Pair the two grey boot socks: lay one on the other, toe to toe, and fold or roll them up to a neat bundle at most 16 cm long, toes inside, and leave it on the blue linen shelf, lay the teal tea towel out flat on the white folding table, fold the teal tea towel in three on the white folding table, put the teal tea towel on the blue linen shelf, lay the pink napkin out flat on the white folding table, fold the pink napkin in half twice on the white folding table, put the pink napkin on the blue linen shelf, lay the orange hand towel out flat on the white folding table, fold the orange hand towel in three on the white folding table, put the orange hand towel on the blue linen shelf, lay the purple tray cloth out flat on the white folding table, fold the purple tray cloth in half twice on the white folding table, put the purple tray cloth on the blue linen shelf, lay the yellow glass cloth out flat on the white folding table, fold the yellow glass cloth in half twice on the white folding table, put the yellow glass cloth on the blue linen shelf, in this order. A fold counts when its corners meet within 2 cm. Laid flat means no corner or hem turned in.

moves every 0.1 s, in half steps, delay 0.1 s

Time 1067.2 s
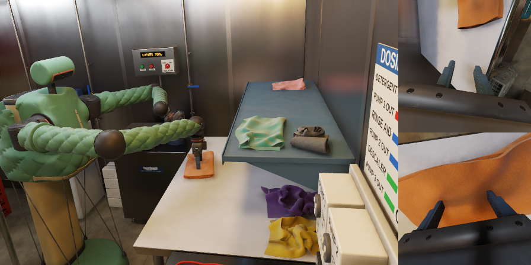C520 R486680632501600500512500599090e403605538 L474657692571567478435574519040e408620827

R492504501500512500500
hold
hold
hold
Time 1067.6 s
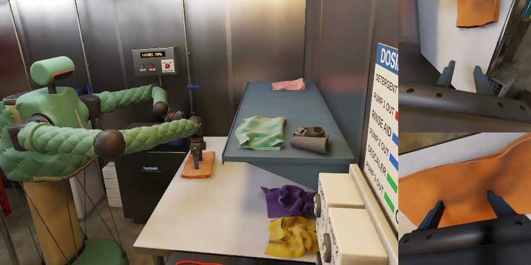C520 R485680632501600500520500598090e403605537 L474657692571567478435574519040e408620827

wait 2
R496502499500504500500
R497502500500506500500
R498504499502508501500
R501504498502512501500
R503504497500514500500
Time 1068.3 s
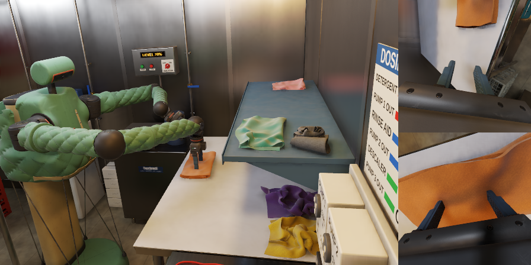C520 R485680632500600500524500597090e403605537 L474657692571567478435574519040e408620827

R503504497500514500500
R500502497500512500500
R500504497500510500500
hold
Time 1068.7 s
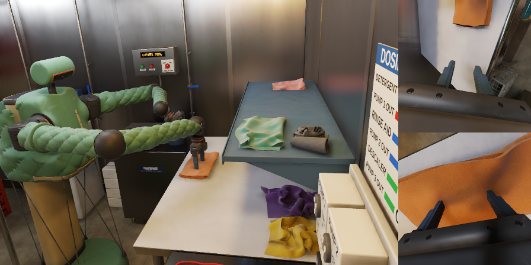C520 R486680632500600500533500594090e403605538 L474657692571567478435574519040e408620827

R497504500502504501500
hold
R497504500500500500500
hold
